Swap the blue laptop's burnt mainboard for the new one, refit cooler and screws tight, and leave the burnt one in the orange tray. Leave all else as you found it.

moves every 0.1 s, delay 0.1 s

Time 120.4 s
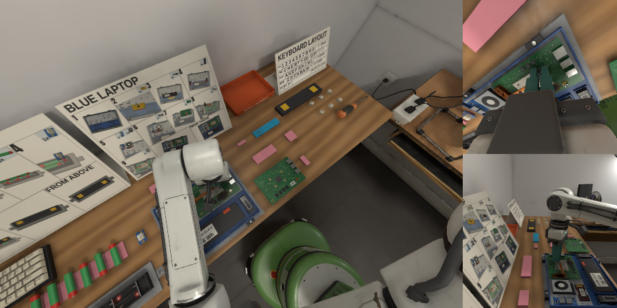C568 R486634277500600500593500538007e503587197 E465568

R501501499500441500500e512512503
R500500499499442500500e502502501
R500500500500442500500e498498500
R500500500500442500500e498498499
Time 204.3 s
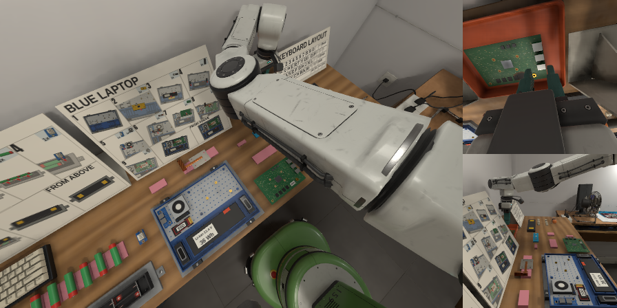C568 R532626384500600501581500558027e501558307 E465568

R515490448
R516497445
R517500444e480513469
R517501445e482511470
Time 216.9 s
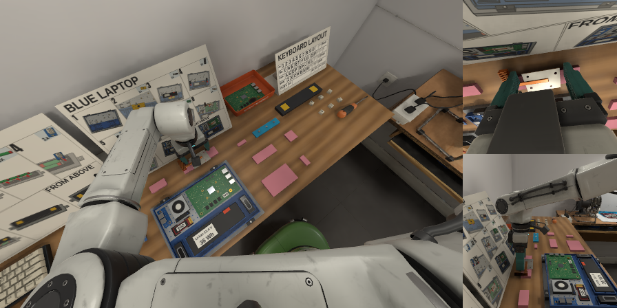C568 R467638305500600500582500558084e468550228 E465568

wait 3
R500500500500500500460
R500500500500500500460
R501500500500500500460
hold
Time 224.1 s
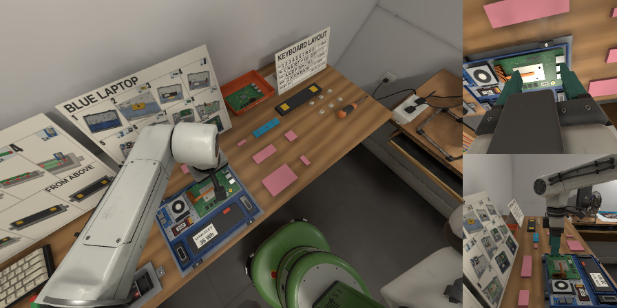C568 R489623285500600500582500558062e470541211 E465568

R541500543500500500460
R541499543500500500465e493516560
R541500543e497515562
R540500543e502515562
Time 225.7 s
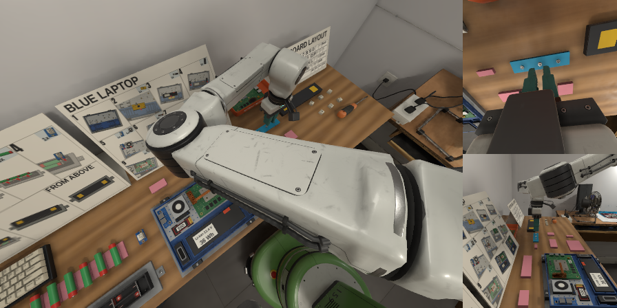C568 R537632337500600499582500558014e480562278 E465568

hold
hold
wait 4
R500504499
R500510499
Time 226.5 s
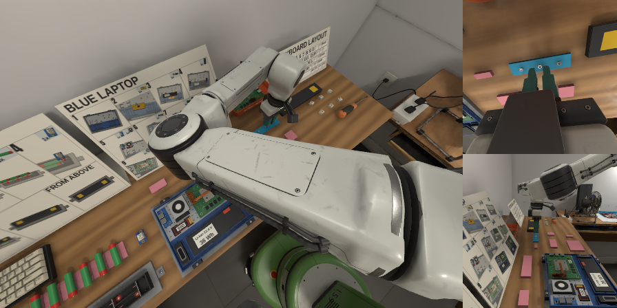C568 R537633337500600500582500558014e480562278 E465568

R500513500
R500512500
R500509500
R500506500
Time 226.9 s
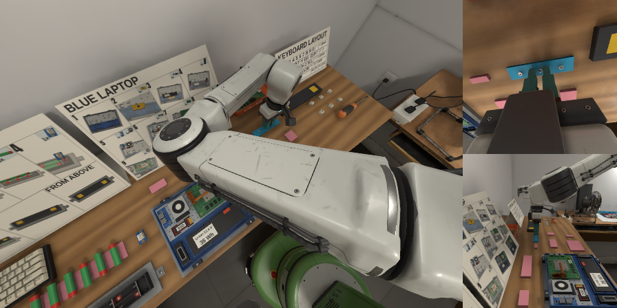C568 R537638337500600499582500558014e481565277 E465568

R500503500
hold
hold
R500500500500500500486
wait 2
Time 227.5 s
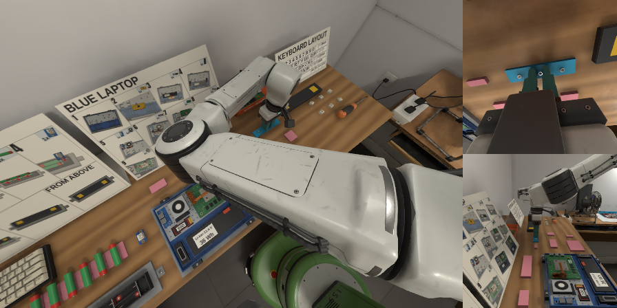C568 R537639337500600500582500558014e482565277 E465568

hold
hold
hold
hold
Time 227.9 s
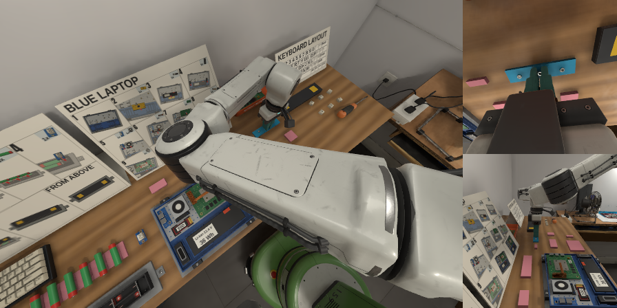C568 R537639337500600500582500558007e482565277 E465568

R500497500e498495502
R500494500
R500490500
R500486499500498500500
R500477499500491500500
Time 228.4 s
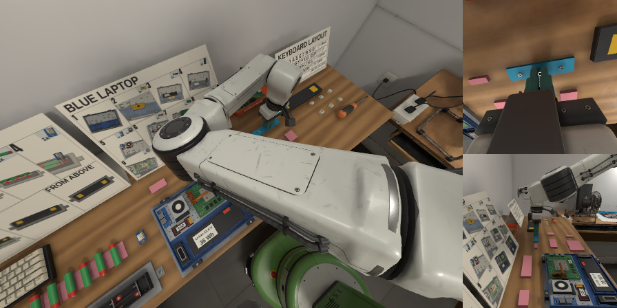C568 R537636337500600500581500558007e481563278 E465568

R499469499500483500500
R493465492500475500500
R485468482500470500500e488493479
R475480470500467500500e484497462
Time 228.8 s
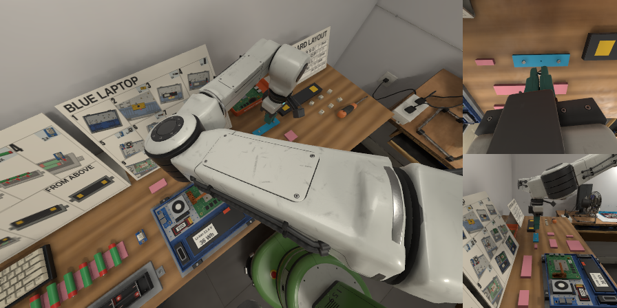C568 R535624334500600500563500578007e477560273 E465568

R468493463500467500500e485503449
R465500458499467500500e488508440
R464501458499467500500e492507438
R464501458500467500500e497506437
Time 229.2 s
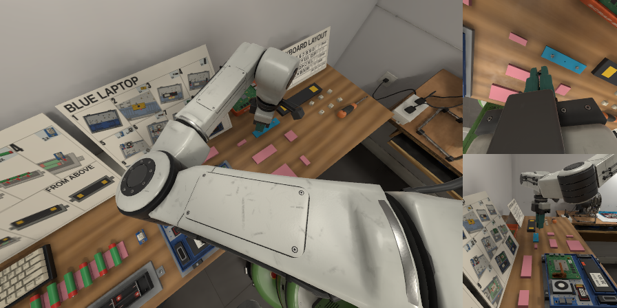C568 R522621319500600500520500598007e472562250 E465568

R464501458500467500500e501505436
R465501458499467500500e505504437
R465501458499467500500e510502439
R466501459499468500500e513501440
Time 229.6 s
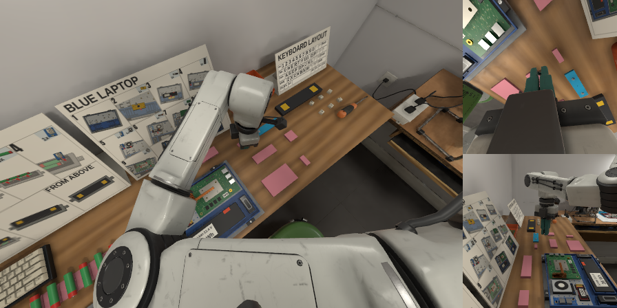C568 R507621302500600500472500596007e474564223 E465568

R467500461500469501500e516500445
R469501464500472501500e518501453
R472502468500475500500e518500460
R477505473499482500500
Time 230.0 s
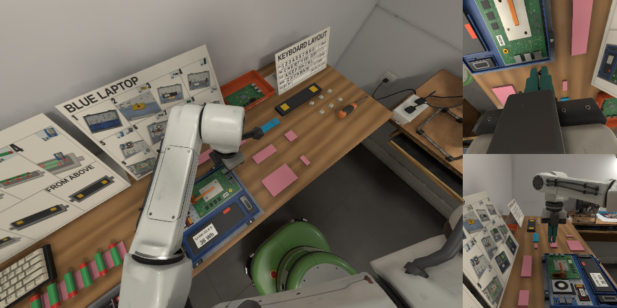C568 R494622286500600500435500576007e481564202 E465568

R481508478499490500500
R487513484500496500500
R492515490
R496513496
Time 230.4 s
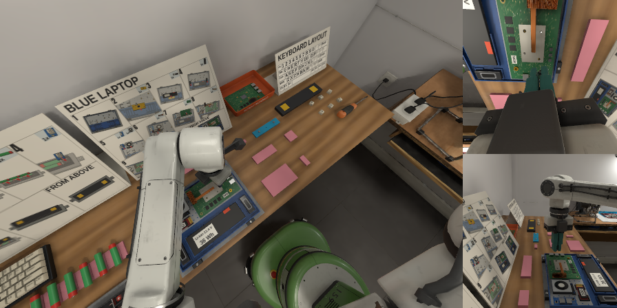C568 R487626278500600500425500566007e486565195 E465568

R499510499
hold
hold
R500500500
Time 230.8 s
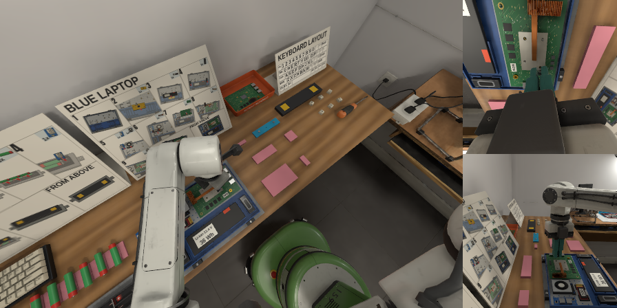C568 R486630277500600500425500566007e487566194 E465568

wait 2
R500503500
R500507500
R500509500
R500509500
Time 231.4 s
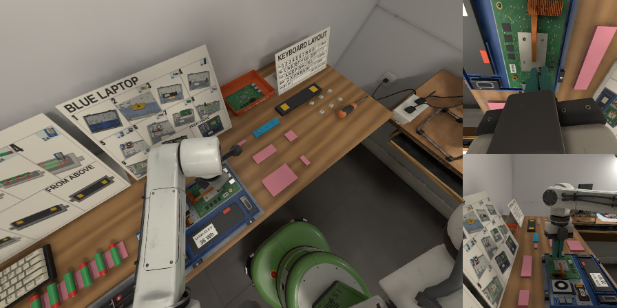C568 R486632277500600500425500566007e488567194 E465568

R500507500
R500505500
hold
hold
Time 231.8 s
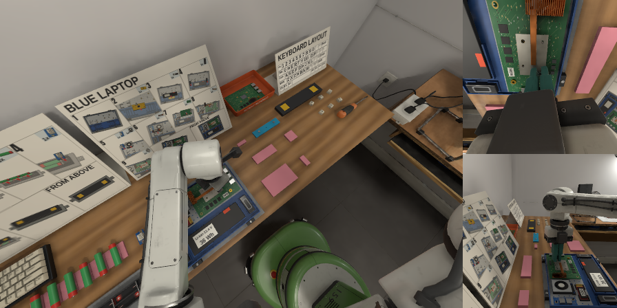C568 R486634277500600500425500567007e488568195 E465568

R500501500500522500500e490486502
R500501500500543501500
R500501500500554501500
R500500500500555500500e481470508
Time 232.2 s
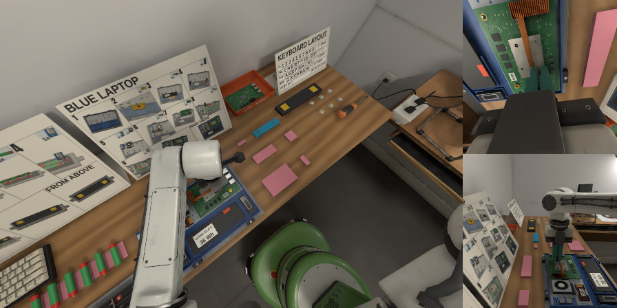C568 R486634277500600501456499590007e483561196 E465568

R500500500499555500500
R500500500499555500500
R500500500500555500500e485473511
R500500500500555500500
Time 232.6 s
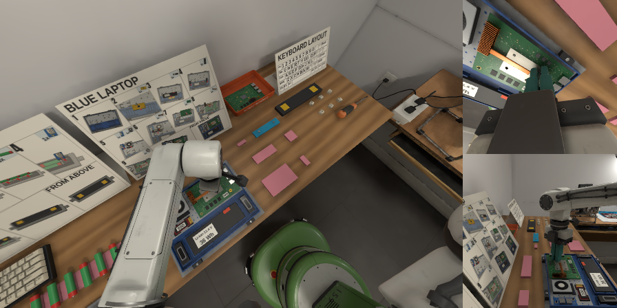C568 R486634277500600500532500595007e476549200 E465568

R500500500500555501500
R500500500500555501500
R500500500500555500500e494487507
R500500500500555500500e497493504
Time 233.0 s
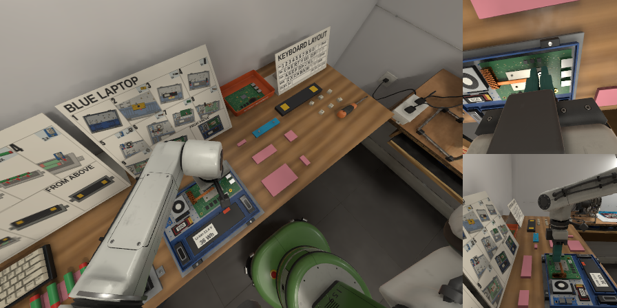C568 R486634277500600500590500544007e472541204 E465568

R500500500500555500500e500500501
R500500500500555501500e499498502
R500500500500555501500e499498500
R500500500500555500500e500500498
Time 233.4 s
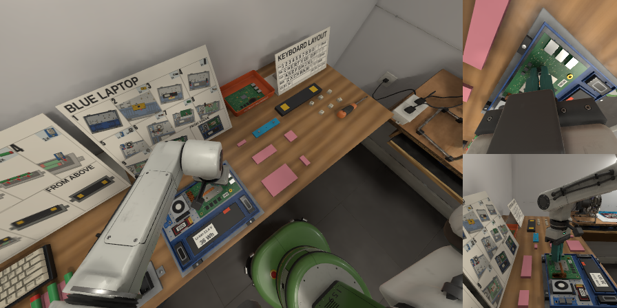C568 R486635277500600500595500467007e472540204 E465568

R500500500500555500500e500500500
R500500500500555500500e501503499
R500500500500555500500e500500499
R500500500500555500500e500500499
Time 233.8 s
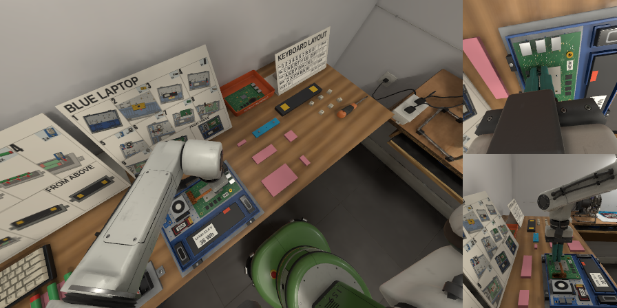C568 R486634277500600500544500410007e472540204 E465568

R500500500500555500500e501502499
R500500500500555500500e500500499
R500500500500555500500e499498500
R500500500500555500500e498496501
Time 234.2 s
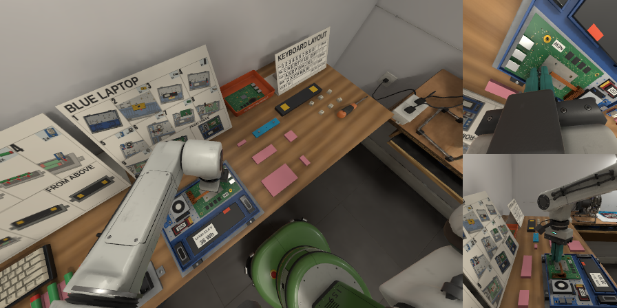C568 R486635277500600500467500405007e472540204 E465568

R500499500500555500500e501502498
R500499500500552500500e499497500
R500498500500536500500e499497501
R500497500500519500500e501501497
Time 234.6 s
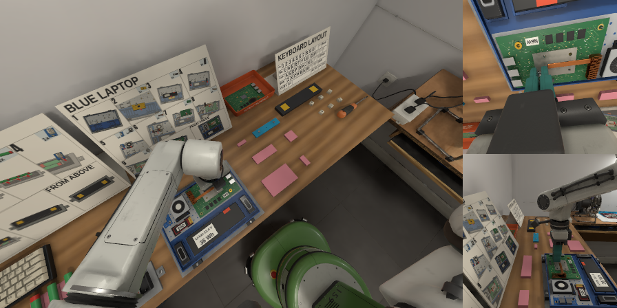C568 R486634277500600500412500452007e471539205 E465568

R500497500501508500500
hold
R500497500500500500500
hold
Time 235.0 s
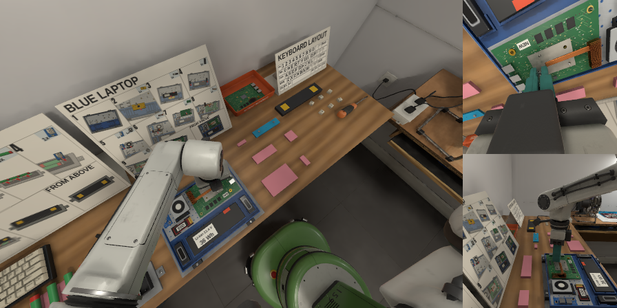C568 R486634277500600500407500462007e472540204 E465568

hold
R500497500500500500514
R500497500500500500505
hold
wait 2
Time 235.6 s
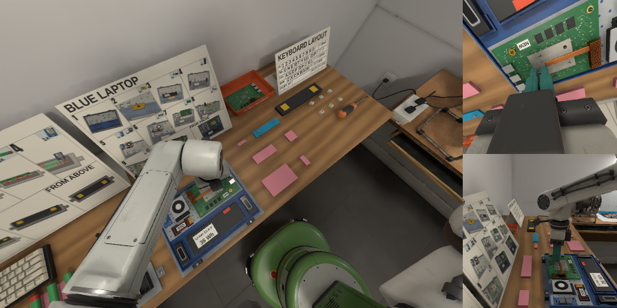C568 R486634277500600500408500462010e472540204 E465568

hold
R500500500500488500500
R500500500500466500500
R501500499500448500500
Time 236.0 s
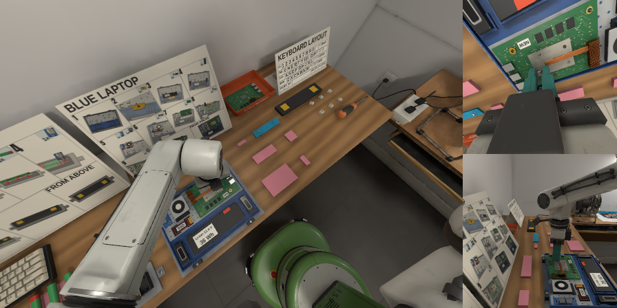C568 R486634277500600500413500451012e473543202 E465568

R501500499500442500500
R500500500500442500500
R499500500500441500500
R500500500499441500500
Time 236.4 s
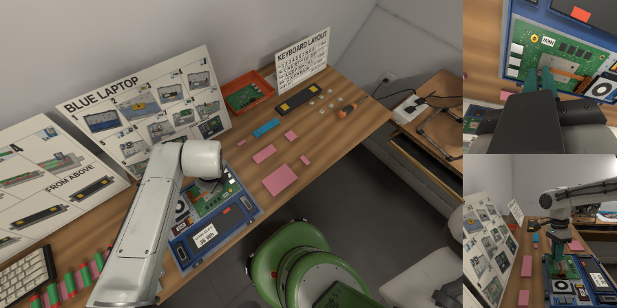C568 R486634277500600500476500403012e479553197 E465568

R501500500499442500500
R500500500500442501500
R500500500500441501500e522533495
R500501500500441500500
